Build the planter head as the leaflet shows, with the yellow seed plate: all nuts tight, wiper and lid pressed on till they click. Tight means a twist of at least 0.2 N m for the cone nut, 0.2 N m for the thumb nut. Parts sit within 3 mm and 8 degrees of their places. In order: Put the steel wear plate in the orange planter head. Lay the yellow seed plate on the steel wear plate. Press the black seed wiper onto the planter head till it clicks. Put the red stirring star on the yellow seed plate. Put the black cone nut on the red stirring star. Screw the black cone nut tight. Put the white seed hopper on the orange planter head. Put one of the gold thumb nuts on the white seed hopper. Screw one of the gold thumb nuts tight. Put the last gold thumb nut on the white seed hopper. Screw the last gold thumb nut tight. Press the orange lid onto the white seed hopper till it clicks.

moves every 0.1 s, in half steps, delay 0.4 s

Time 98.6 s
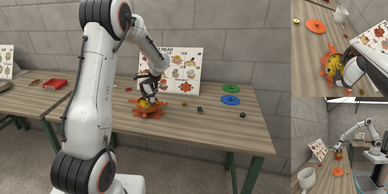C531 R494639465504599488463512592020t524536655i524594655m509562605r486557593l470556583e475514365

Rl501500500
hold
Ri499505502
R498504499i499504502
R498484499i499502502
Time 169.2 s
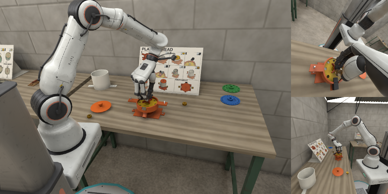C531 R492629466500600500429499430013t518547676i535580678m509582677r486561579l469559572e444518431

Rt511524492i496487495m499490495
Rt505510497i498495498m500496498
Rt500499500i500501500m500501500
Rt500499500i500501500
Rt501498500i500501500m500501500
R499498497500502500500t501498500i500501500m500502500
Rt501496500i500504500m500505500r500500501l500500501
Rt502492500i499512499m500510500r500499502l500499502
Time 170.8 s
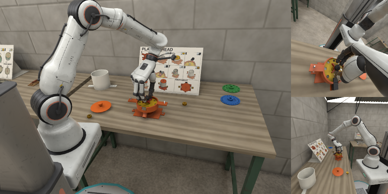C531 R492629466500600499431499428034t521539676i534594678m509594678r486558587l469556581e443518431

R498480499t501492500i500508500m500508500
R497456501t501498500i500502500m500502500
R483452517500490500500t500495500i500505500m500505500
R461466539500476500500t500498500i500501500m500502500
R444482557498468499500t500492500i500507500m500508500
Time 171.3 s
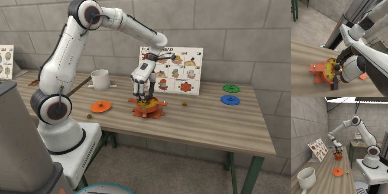C531 R492629466500600499431499428034t521539676i534594678m509594678r486556593l470555584e443518431

R438490563498466499500t500498500i500501500m500501500
R437496565500464500500t500495500i500506500m500505500
R435496564502464501500t500499500i500501500m500501500
R435494564502464501500t500493500i500507500m500507500
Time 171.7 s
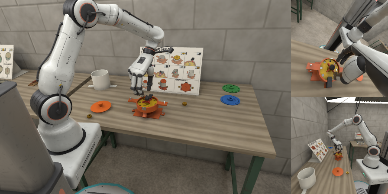C531 R488621470500600500437500422047t521533676i534601678m509601678r486557593l470555584e439515431

R437494565500464500500t500498500i500501500m500501500
R439494565500464500500t500494500i500506500m500506500
R439496565502466501500t500490500i500509500m500509500
R439496563502466501500t500485500i500515500m500515500
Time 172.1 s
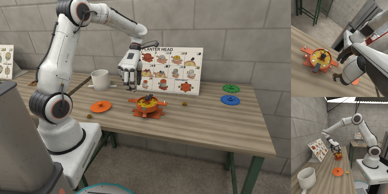C531 R475619484500600499460499408057t521528676i534606678m509606678r486557593l470555584e431515437

R439496563502464501500t500484500i500516500m500516500
R439496563502464501500t500483500i500516499m500516500
R438494563502464501500t500483500i500515500m500516500
R438494563502464501500t501487501i500516500m500517500
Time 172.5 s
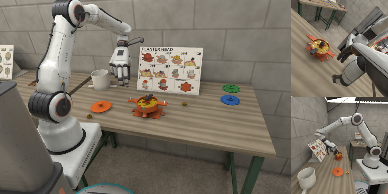C531 R461618499501600499487499401072t521520676i534613678m509613678r486557593l470555584e424518444

R438494563502464501500t500487499i499508501m500514500
R439494563502464501500i500507499
R439494565504464501500i500504499
R439496563504464501500
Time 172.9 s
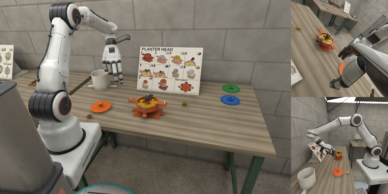C531 R448617514501600499514498401117t521497677i534635678m509635678r486557593l470555584e416521451

R439496563502464501500
R439496565502464501500
R441496564502464501500
R441494564504464501500
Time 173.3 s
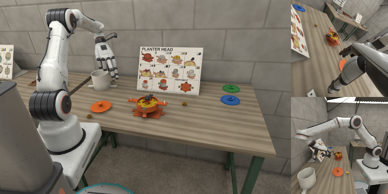C531 R435616528500600499541499409136t521485675i534648677m509649678r486557593l470555584e409526458

R442494562504464501500
R445500561504466499500
R450510557504470499500
R468520537504480501500
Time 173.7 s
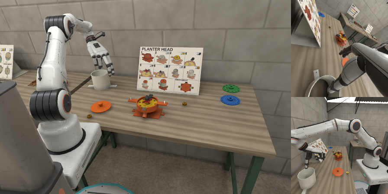C531 R421616543501600498564498423136t521484675i534648677m509649678r486557593l470555584e401534464

R488528515
R501522503
hold
R505498498502500501500
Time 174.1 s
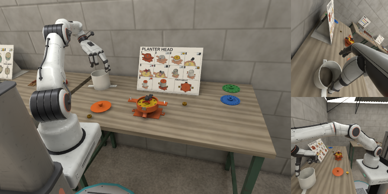C531 R409617556501600499581499442136t521484675i534648677m509649678r486557593l470555584e393543470

hold
hold
hold
hold
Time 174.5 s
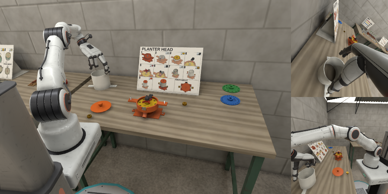C531 R407621559501600500583499445136t521484675i534648677m509649678r486557593l470555584e392545471

R504498495
hold
R503496497
hold
hold
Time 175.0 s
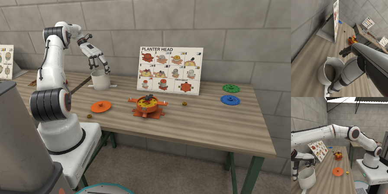C531 R407621559501600500583500445136t521484675i534648677m509649678r486557593l470555584e392545471

hold
hold
hold
hold
hold
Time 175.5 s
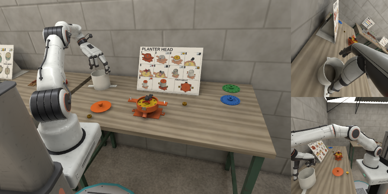C531 R408621559500600500583500445136t521484675i534648677m509649678r486557593l470555584e392544471

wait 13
R501502498
R499520497
R498538495500498500500
R499544496
R501536498
R501520498
hold
hold
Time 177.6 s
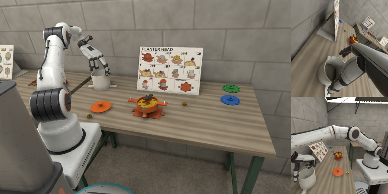C531 R407625558501600500584499445136t521484675i534648677m509649678r486557593l470555584e392545471

Rt500508502i500495501m500498500
Rt500510502i500493501m500495500
Rt500508501i500494501
R503498497t500504500i500495500m500495500
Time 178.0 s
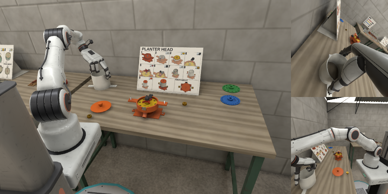C531 R407631558501600500584499445136t521484675i534648677m509649678r486557593l470555584e392546472

Rt500503500i500496500m500495500
Rt500499500i500497500m500495500
Ri500496500m500495500
Ri500501500m500495500
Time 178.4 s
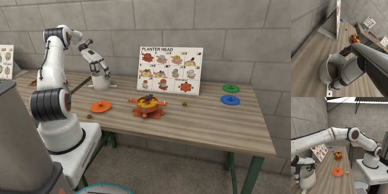C531 R407631558501600500584500445128t521494677i534641678m509645678r486557593l470555584e392546472

Rm500495500
Rm500495500
Rt500506501i500497500m500498500
Rt500519502i499491501m500493500r500501497l500501497
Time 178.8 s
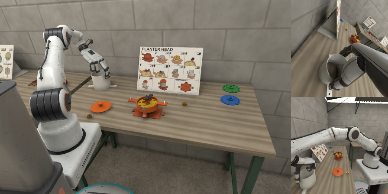C531 R407631558501600500584500445123t521494677i534638678m509639678r486557593l470555584e392546472

Rt501531503i499486502m500487500r500500496l501500496
Rt501532502i499485502m500483499r500500496l501501496
Rt501531501i499484501m500482499r500500496l501501496
R501494498i499483501r500500496
R503474497r499501496l500501497
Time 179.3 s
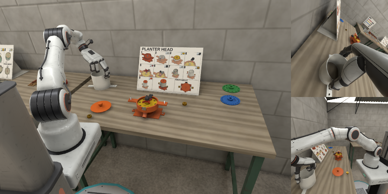C531 R407631558501600500584500445119t521496677i534636678m509635678r486557592l470556583e392546472

R507454492t500531501r499501496l500501497
R527446471500502500500
R550450448r500501496l500501497
R564456433499504502500
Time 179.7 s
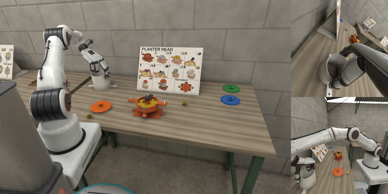C531 R407631558501600500584499445116t522498677i534635678m508635678r486557587l470557578e392546472

R566460426
R566464426498504499500r500502499l500501499
R565466425
R566464428498504499500
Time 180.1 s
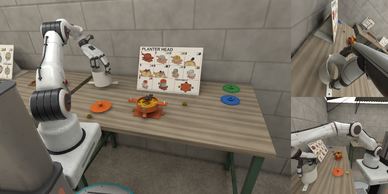C531 R413621553501600500583500445116t521497677i534635678m508635678r486558582l469558574e395536466

R568462427498506499500r499501499
R569464425496506499500
R566466426497504497500
R566464426497504497500
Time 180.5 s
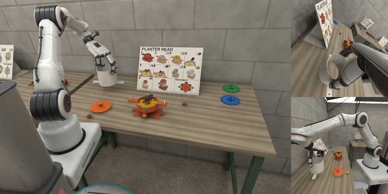C531 R426613537500600501582501443116t521497677i534635678m508635678r486560580l469560573e401520452

R566462428498504499500
R568464428498504499500
R568466427496506499500
R566468426
